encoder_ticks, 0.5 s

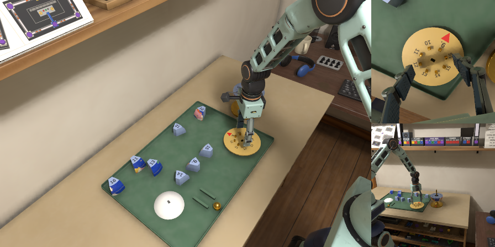R joints 22 42 -5 108 6 30 -76, 456 -207 64, 0 0 -100, 71 -70 0, 82. Torso joints 430. Base. Camera 198 425 791, 45 -53 -72, -78 -63 -3
2301,2528,1995,3271,2119,2395,1180,82,430,0,0,2048

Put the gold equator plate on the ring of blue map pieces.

2307,2559,2004,3265,2122,2374,1178,50,430,0,0,2048
